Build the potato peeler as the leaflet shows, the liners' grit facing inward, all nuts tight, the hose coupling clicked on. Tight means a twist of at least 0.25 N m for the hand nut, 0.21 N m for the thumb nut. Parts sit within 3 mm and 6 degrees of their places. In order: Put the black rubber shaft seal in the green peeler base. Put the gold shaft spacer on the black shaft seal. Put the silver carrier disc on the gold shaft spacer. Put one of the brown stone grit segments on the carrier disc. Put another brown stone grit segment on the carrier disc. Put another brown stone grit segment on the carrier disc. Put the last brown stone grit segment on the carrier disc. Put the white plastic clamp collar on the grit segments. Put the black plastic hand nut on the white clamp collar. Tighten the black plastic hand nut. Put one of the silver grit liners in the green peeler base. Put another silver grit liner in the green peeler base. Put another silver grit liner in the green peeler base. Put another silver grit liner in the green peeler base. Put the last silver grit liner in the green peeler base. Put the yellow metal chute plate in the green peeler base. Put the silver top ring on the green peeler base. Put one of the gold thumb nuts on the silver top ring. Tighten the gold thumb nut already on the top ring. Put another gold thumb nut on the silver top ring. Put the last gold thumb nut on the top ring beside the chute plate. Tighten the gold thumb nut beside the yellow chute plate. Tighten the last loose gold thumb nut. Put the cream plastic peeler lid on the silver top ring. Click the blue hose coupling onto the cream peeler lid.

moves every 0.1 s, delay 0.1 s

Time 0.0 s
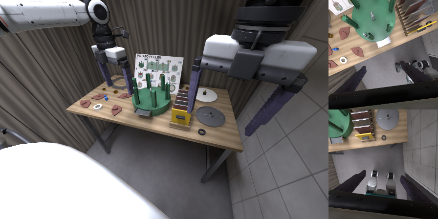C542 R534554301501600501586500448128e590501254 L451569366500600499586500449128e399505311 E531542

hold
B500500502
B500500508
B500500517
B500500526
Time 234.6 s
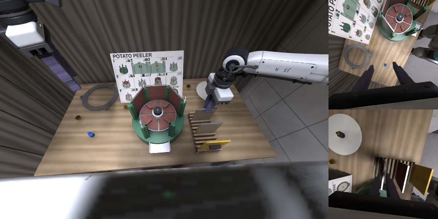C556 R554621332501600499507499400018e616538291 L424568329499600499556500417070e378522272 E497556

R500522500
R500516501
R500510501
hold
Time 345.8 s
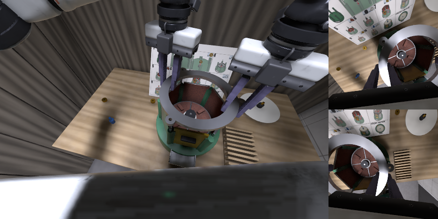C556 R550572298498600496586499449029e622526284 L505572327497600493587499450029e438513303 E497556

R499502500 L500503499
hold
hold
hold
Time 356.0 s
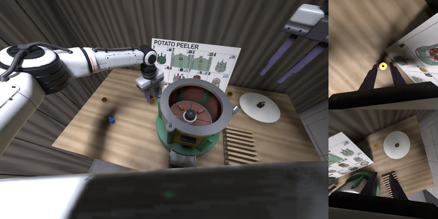C556 R593566330501600500572500431044e630528272 L484629356500600499575500566044e434541306 E497556

L500508499
L500504500
hold
hold
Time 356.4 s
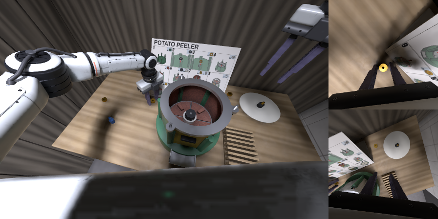C556 R593566330501600500572500431044e630528272 L484631356501600500575500566044e434542306 E497556

L500501500500500500460
L500501500500500500460
L500501500500500500460
hold
L500501500500500500460
hold
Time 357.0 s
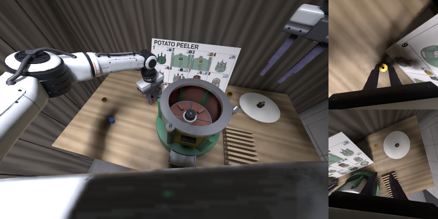C556 R593566330501600500572500431044e630528272 L484631356501600500575500566029e434542306 E497556

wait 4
L500495500500499500500
L500488501500498500500
L500479501500496500500
L500472500500495500500e497482501
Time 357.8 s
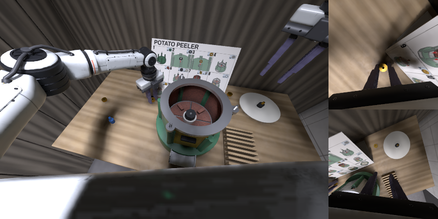C556 R593566330501600500572500431044e630528272 L484625356501600500572500570029e433540306 E497556

L500466499500494500500e497478501
L500463498499493500500e497479500
L500462498499492500500e497479499
L500461499500493500500
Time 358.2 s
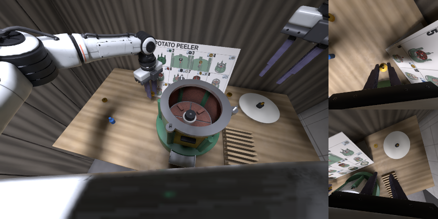C556 R593567330501600500572500431044e630528272 L484611356501600500565500576029e431531305 E497556

L500460500500493500500
L500461501500493500500
L500461501500493500500
L500460500499492500500
